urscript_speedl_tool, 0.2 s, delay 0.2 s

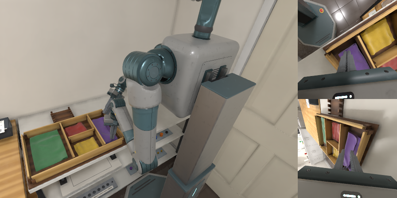R -213 761 902, -40 69 -61, 57 71 42, 21. L -139 814 732, -13 99 -3, -96 -13 -23, 2. Base. Camera 855, 7 56 83, 99 -12 0

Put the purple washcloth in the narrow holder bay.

speedl(in_tool([0.000, 0.000, 0.000, 0.00, 0.00, 0.00]), a=5) # right
rq_move(213) # right
speedl(in_tool([-0.003, -0.004, 0.000, -0.05, -0.01, -0.01]), a=5) # left
rq_move(255) # left
set_base([0.000, 0.000, 0.00])
